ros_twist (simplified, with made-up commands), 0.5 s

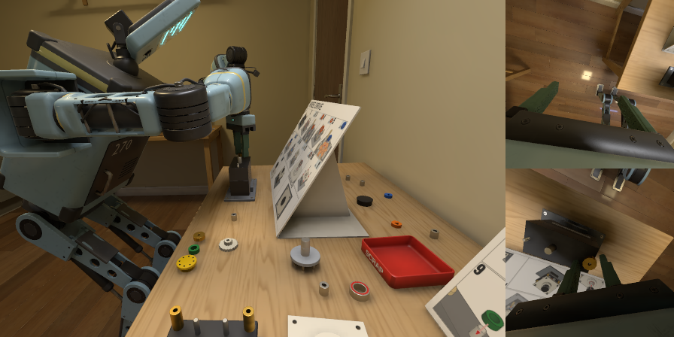R 486 -4 113, 0 0 -100, -58 82 0, 36. L 448 363 248, 0 0 -100, 0 -100 0, 110. Base. Camera 570 -757 297, -6 95 -30, 100 5 -5

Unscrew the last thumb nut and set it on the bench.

right_twist: {linear: {x: 0.000, y: 0.000, z: 0.000}, angular: {x: 0.00, y: 0.00, z: -1.16}}
right_gripper: {position: 0.036}
left_twist: {linear: {x: 0.000, y: 0.000, z: 0.000}, angular: {x: 0.00, y: 0.00, z: 0.00}}
left_gripper: {position: 0.110}
cmd_vel: {linear: {x: 0.000, y: 0.000}, angular: {z: 0.000}}
